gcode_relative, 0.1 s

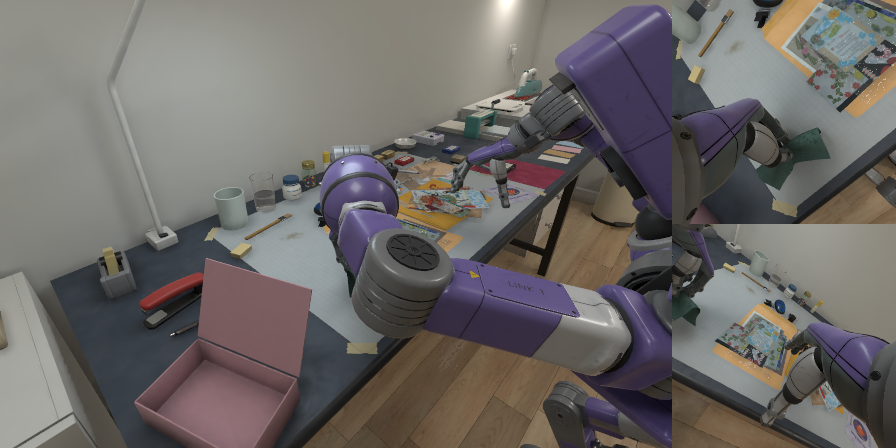R 461 -67 173, 0 0 -100, 100 0 0, 96, tips 15 -12 123, 21 106 124, 4 106 125, -13 107 122. L 557 204 78, -55 9 -83, -82 14 56, 1, tips 15 -40 124, 21 -56 125, 5 -55 125, -13 -50 122. Camera 176 649 526, 62 -60 -51, -71 -71 -4

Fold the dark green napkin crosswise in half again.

T1 G91 G1 X0.8 Y2.3 Z-1.0 A0.0 B0.0 C0.7 S96.0
T2 G91 G1 X-3.4 Y-0.7 Z0.0 A0.4 B3.7 C1.1 S0.0
